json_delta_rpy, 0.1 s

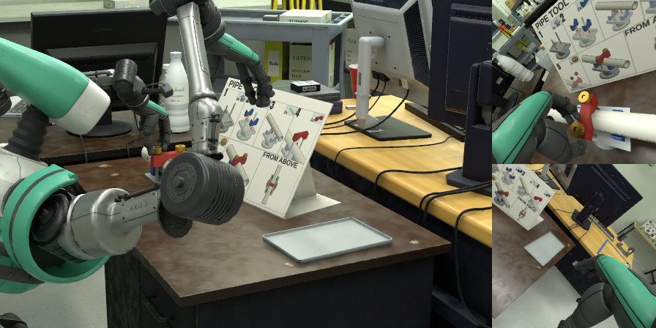R 429 -286 385, 0 0 -100, 100 0 0, 96, tips 15 -12 123, 21 106 124, 4 106 125, -13 107 122, -28 104 102. L 638 264 147, -1 0 -100, -91 -41 1, 33, tips 15 -23 124, 24 -70 125, 7 -71 125, -10 -40 65, -21 -39 58. Base. Camera -452 -1378 700, 62 73 -29, 77 -64 0

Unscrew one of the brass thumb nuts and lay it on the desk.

{"left": {"rotation": {"roll": 0.0, "pitch": 0.0, "yaw": -11.7}}}
